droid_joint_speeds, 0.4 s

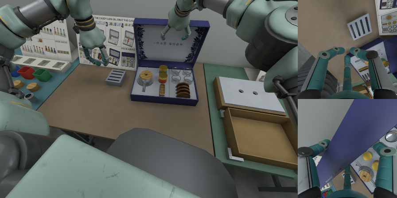R joints 107 -10 -98 44 -113 72 17, 708 145 263, 59 24 -77, -71 -29 -64, 95, tips 0 -55 146, 49 28 147, -48 28 147. L joints 103 68 -84 108 -130 129 10, 443 398 200, 8 2 -100, 96 27 8, 16, tips 0 17 147, 14 -9 147, -14 -8 147. Torso joints 293. Base. Head 22 52. Camera 95 31 521, 56 22 -80, 37 -93 0

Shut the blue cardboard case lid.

[0.11, -0.03, 0.00, 0.19, 0.07, 0.22, 0.04, 0.33, 0.000, -0.004, 0.000, 0.000, 0.000, 0.000, 0.000, 0.000, 0.000, 0.00, 0.00, 0.00, 0.00, 0.00, 0.00, 0.00, 0.88, 0.000, 0.000, 0.000, 0.000, 0.000, 0.000, 0.000, 0.000, 0.000, 0.000, 0.000, 0.000, 0.000, 0.00, 0.00]
